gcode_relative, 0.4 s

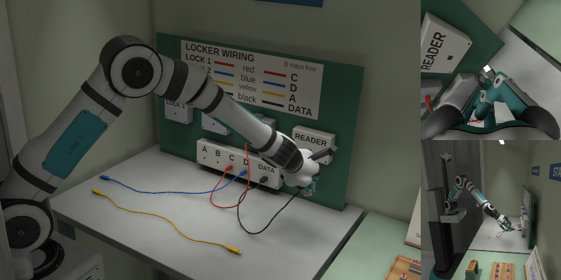R 724 -339 158, 77 -8 -63, -59 26 -76, 20, tips 0 20 121, -21 6 82, 13 10 143, -14 11 143, 11 14 100. Base. Camera -394 -711 788, 77 48 -41, 53 -85 1

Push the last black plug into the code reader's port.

G91 G1 X2.7 Y27.0 Z21.9 A-0.2 B8.5 C7.6 S4.9
